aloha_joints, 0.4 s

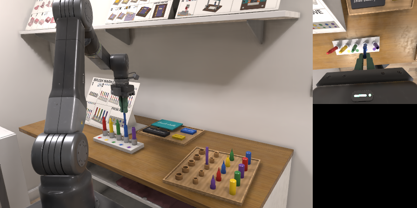R joints -34 35 78 0 66 34, 525 237 185, 0 0 -100, 0 -100 0, 9. Torso joints 480. Base. Camera -267 -615 529, 74 61 -27, 63 -78 -4
[-0.596, 0.617, 1.369, 0.000, 1.158, 0.592, 0.08, 0.480, 0.000, 0.000, 0.000]

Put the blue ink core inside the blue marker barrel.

[-0.596, 0.629, 1.382, 0.000, 1.132, 0.593, 0.06, 0.480, 0.000, 0.000, 0.000]
